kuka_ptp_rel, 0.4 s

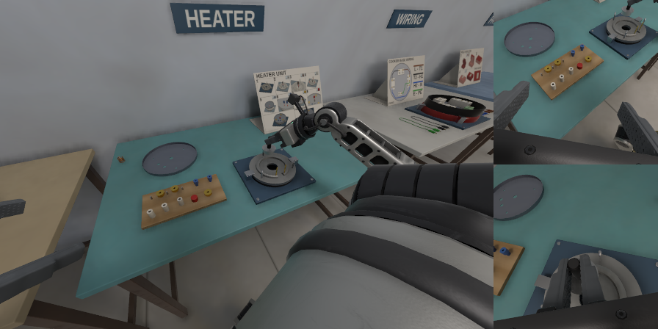R joints -34 52 47 123 -110 61 -4, 395 -451 949, 76 9 -64, 12 -99 0, 13. L joints 48 45 -28 141 -103 79 3, 356 64 1062, 38 -70 -60, -92 -36 -17, 110. Torso joints 381. Base. Head -43 41. Camera 101 -58 1262, 54 -52 -66, -69 -73 0

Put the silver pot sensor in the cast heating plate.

R: PTP_REL {A1 -2.90, A2 -6.66, A3 -1.95, A4 0.53, A5 -1.28, A6 -3.28, A7 -6.31}
R: GRIP(9.0)
L: PTP_REL {A1 -0.01, A2 0.03, A3 0.04, A4 0.05, A5 0.02, A6 0.00, A7 0.03}
